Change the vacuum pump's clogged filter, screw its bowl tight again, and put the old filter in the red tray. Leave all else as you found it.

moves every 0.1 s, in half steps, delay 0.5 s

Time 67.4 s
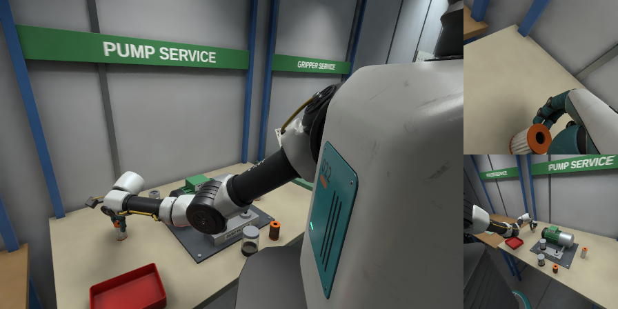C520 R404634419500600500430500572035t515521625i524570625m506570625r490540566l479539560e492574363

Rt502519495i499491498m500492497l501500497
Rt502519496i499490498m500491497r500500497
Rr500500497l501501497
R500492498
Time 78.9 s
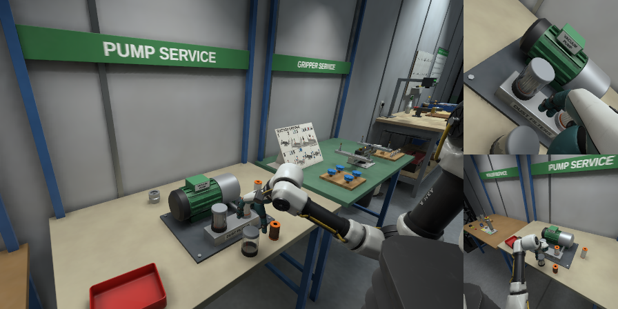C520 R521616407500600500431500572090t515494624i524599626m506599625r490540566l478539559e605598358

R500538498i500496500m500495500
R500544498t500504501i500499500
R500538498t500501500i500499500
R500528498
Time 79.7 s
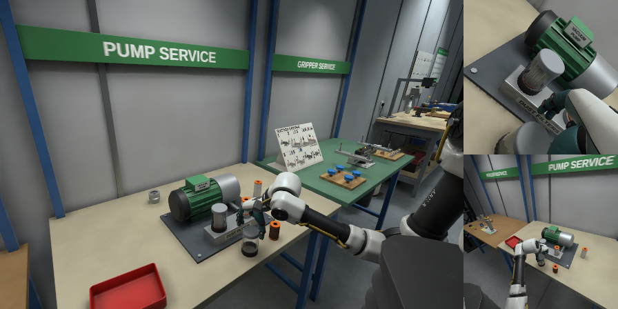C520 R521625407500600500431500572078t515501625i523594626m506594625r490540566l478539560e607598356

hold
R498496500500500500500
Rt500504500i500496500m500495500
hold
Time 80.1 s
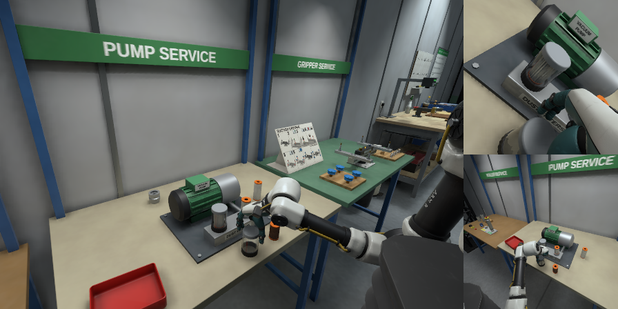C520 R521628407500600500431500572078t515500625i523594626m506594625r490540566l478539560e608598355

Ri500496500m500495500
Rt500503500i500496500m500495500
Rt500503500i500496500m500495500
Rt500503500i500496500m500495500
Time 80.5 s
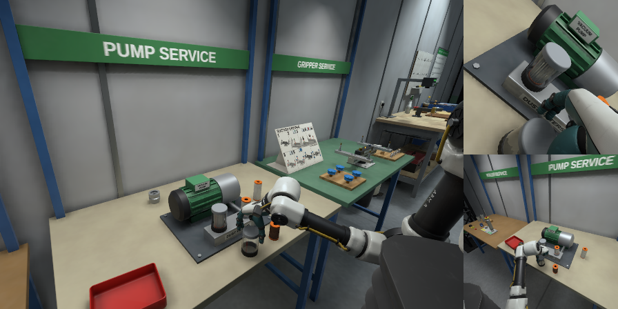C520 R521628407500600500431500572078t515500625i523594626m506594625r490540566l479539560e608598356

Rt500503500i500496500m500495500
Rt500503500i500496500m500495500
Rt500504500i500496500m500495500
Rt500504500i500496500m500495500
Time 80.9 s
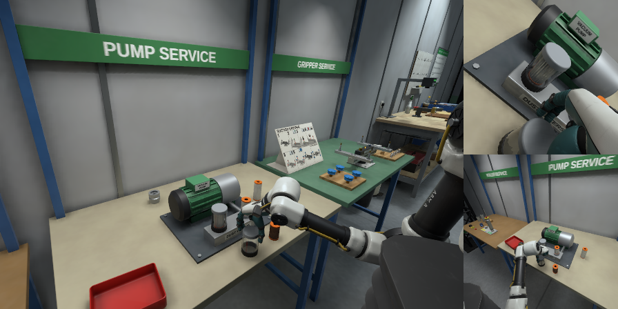C520 R521628407500600500431500572066t515505625i523587626m506586625r490540566l479539560e608598356

Rt500504500i500495500m500495500
Rt500499500i500495500m500495500
Ri500495500m501500500
Ri500494500
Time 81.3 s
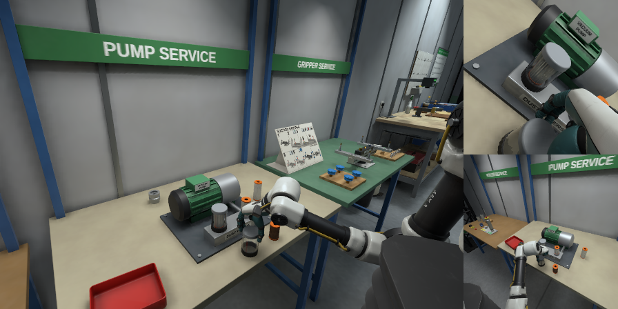C520 R521628407500600500431500572058t515509625i523583626m506580625r490540566l478539560e608598356

R500484498500494500500i500498500
R500462498500486500500t501512499i500495499m500493498r500500499l500500499
R500438498500470500500t501526497i499490498m499487497r500500497l501500497
R498416500500450500500t502534493i499485496m499484495
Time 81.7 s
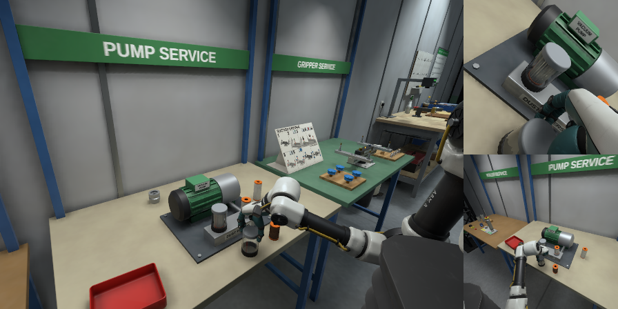C520 R521628407500600500431500572053t515509625i523578626m506577626r490540566l478539560e608598356

R499408504500436500500r500500497l501501497
R498406512500430502500t502534493i498483496m500483495r500500497l501501497
R499416524500430500500t502533493
R496430536498430500500r500500497l500500498
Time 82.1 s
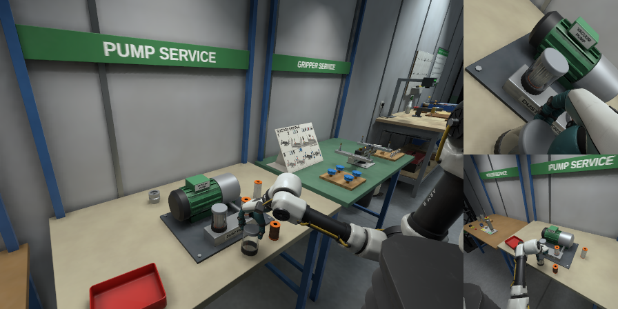C520 R521623407500600500426500568051t515509624i524576626m507576625r490540566l478539559e608598358

R496446550498430500500r500500497l500500498
R494456566498432500500
R493462580498432500500r500501497l500501498
R492466588498432502500
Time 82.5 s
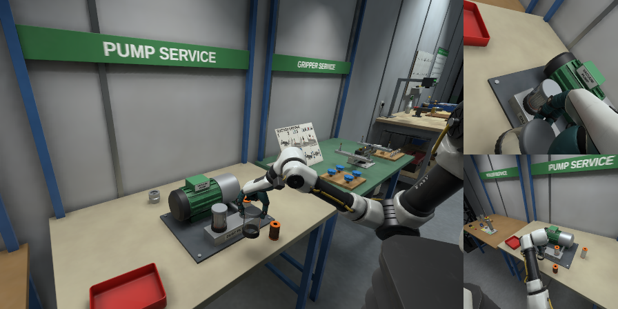C520 R521605410500600501403500525049t515511624i524575625m506575625r490540561l479540555e616586386

R494468589500432502500
R493472580500434502500
R495484562500440502500t503533493r499501499l500501499
R496504540500450500500
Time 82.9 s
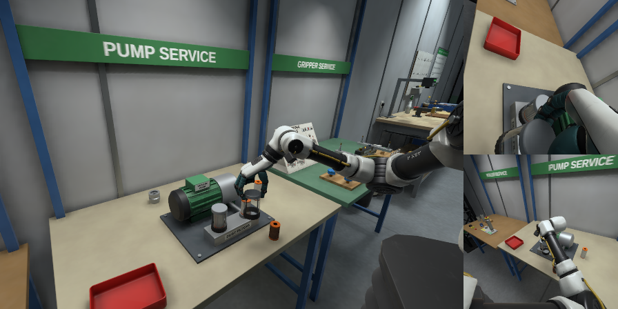C520 R520596423501600501403501477049t515511624i524575625m506575625r490540558l479540553e617566408

R500512520500466500500
R501508504502482500500r500502499
hold
R503496496502500498500
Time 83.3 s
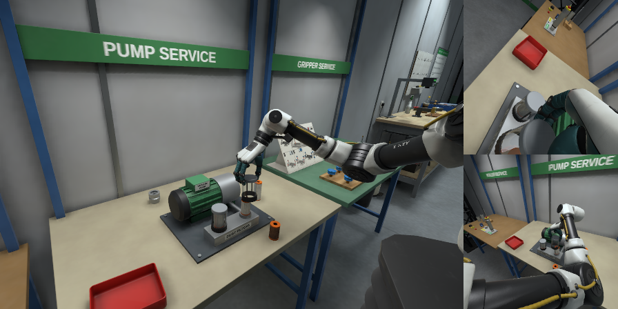C520 R519591439500600499422499437049t515511624i524575625m506575625r490541557l479541551e598561411

hold
hold
R500510490505498505500
R499524485510492510500
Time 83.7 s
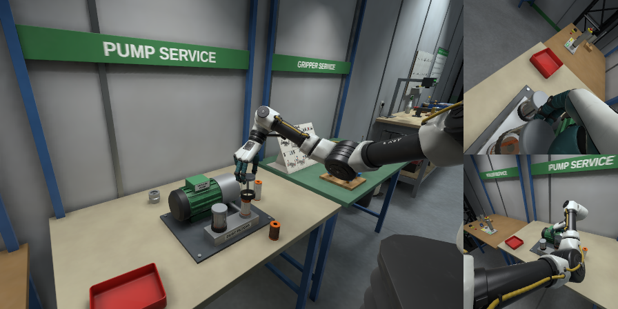C520 R518594442499600500433499426049t515511624i524575625m506575625r490543556l478542551e590560410

R501542486509482508500
R502550492503474505500
R501554496500468500500
R501550496500468500500
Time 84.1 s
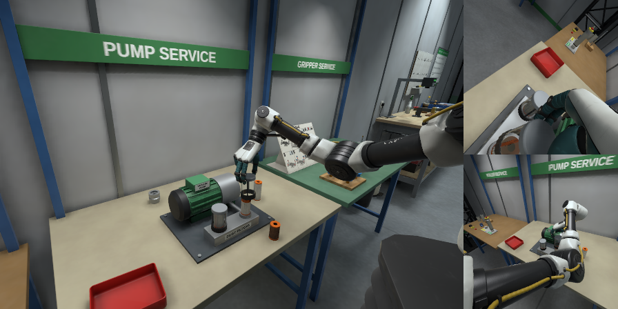C520 R518594442499600501433500425049t515511625i524575625m506575625r490543556l478542551e590560409

R501538496500478500500
R503526496
R505518497
R505516497
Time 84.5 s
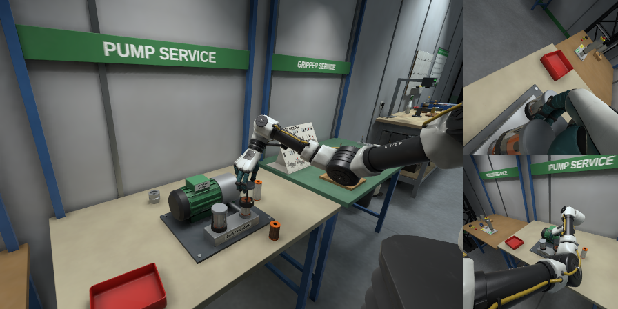C520 R518603441495600504444500417049t515511625i524575625m506575625r490543556l478542551e590563407

R503510496
hold
hold
R501502496500510500500
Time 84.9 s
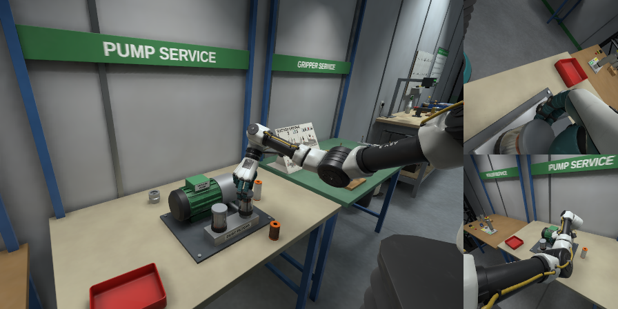C520 R518612441494600503455500411049t515511625i524575625m506575625r490543556l478542551e582563404

R498502498500522500500
R498502498500542498500
R498502500500562498500
R498502500500582500500
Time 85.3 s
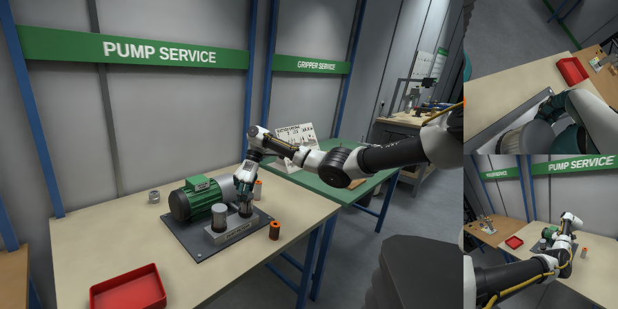C520 R518613441494600503455500411049t515511624i524575625m506575625r490543556l478542551e582563404

R498502502500594500500
R498502502500600500500
R498502502502600500500t501533493
R498502502502598500500
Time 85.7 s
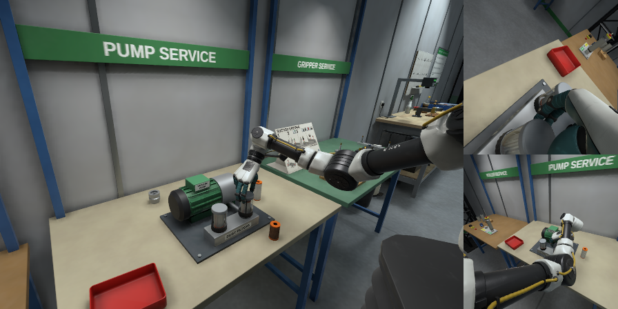C520 R518613441496600504438501422049t516511625i524575625m507575625r490543556l478542551e587566405

R497502504500600500500
R499502504500602500500
R499502504502610500500
R501502504502616500500
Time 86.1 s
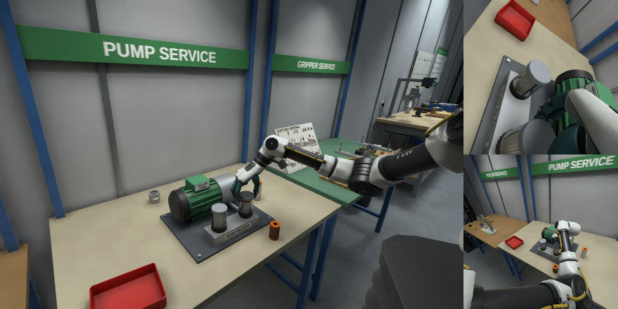C520 R518613441499600506404501473049t516511625i524575625m507575625r490543556l478542551e605570404

R501502504500618500500
R503502505500618498500
R505502505500618498500
R505502503500616498500
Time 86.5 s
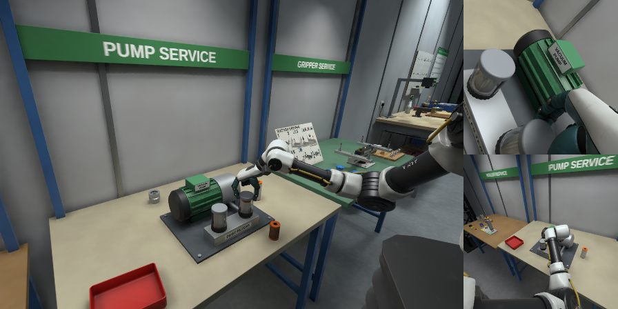C520 R518613442503600505409501540049t516510625i524575625m507574625r490543556l478542551e609578397

R504502501502590498500t500535493m500486496
R504500499503562496500
R504500499500544498500
R504502499500540498500
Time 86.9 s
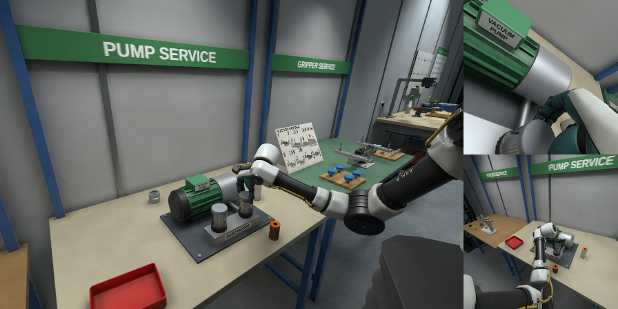C520 R518613443506600500475501597049t516509624i524573625m507573625r490543556l478542551e589587380

R504500499500540498500
R506500499500542500500t504535493i498486497
R500496498500488500500
hold
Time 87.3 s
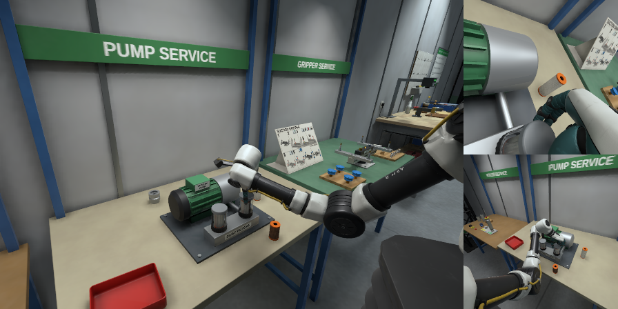C520 R519613443506600498520501598049t513509624i524573625m507573625r490543556l478542551e578584377

hold
Rt504535493
hold
R500498498502504500500
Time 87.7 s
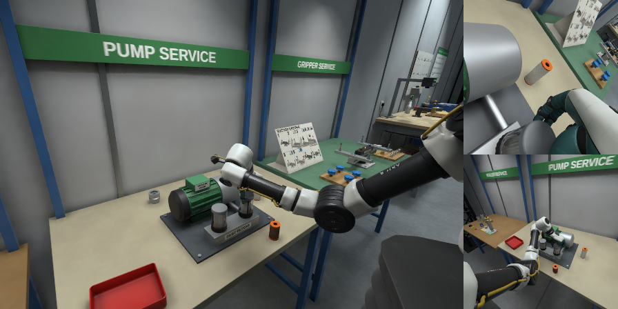C520 R519613443506600497544501590049t513509624i524573625m507574625r490543556l478542551e571581377

R500498498502512502500
R502498498502530502500
R502498498501550504500
R502498498501568504500
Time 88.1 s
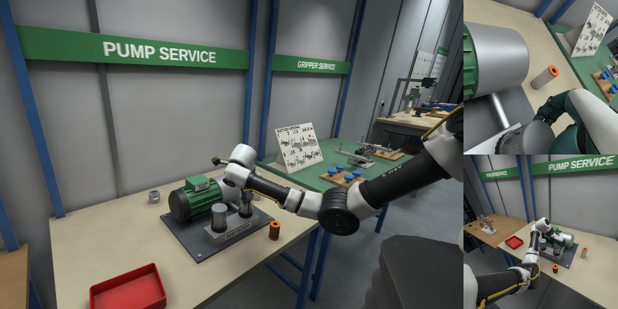C520 R519613443506600497531500595049t514509624i524573625m507574625r490543556l478542551e574583376

R503498496503580505500t506535493
R503498496505590503500
R501498496505592503500
R501498496505578503500
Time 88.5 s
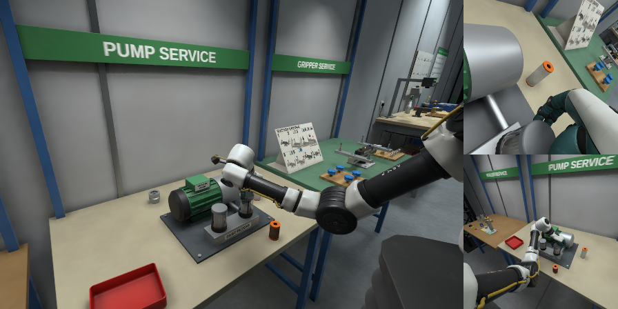C520 R519613443504600497548500588049t514509624i524573625m507574625r490543556l478542551e570580376

R500498498504544503500
R500498498502516500500
Rt507535493i497485497
hold
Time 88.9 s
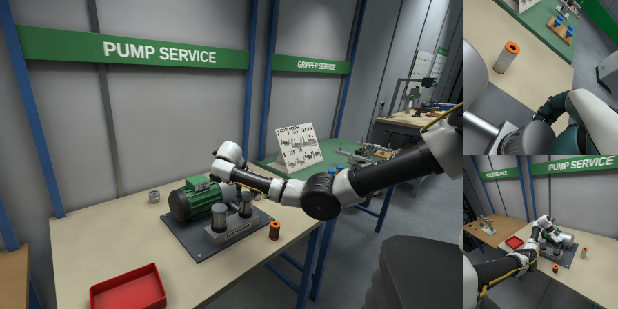C520 R520613442501600499589500546049t513510624i524573625m507574625r490543556l478542551e559570379

Rt506528495i498487497m499487496
R496500499t502511499i500495499m500495499
R494500499t499499500i501500500m500501500
R494500499500494502500t499497500i501503500m501503500
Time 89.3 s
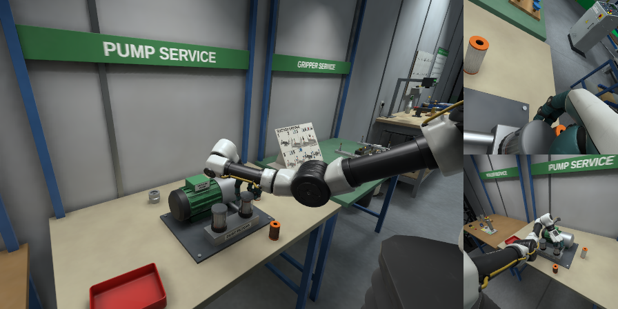C520 R520613442500600500596500528049t514510624i524574625m507574625r490543556l478542551e555565381

R494500499500486502500t499495500i500504500m501504500
R496500497500462502500t501493500i500510500m501510500r500499502l500499501
R499498496500436500500t501499500m500510500r500498506l500498505
R503496496502412500500t501502500i500506500r500498504l500499504
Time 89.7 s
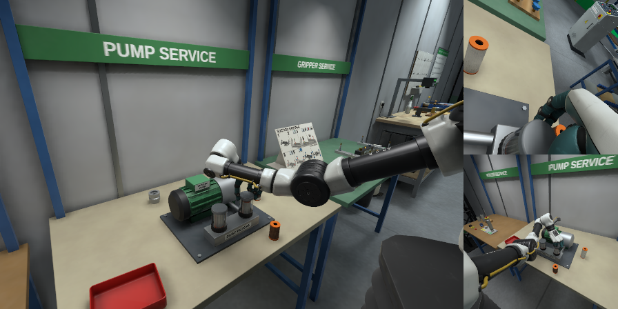C520 R520613442500600500596500528050t515510624i524575625m506575625r490543556l478542551e555565381

R503494496502394500500m499501500r500498507l501499506
R505496497502386500500i499500500m500498500
R502496498502384500500t500502500r500499505l501499504
R500498498500384500500r500500502l500500502
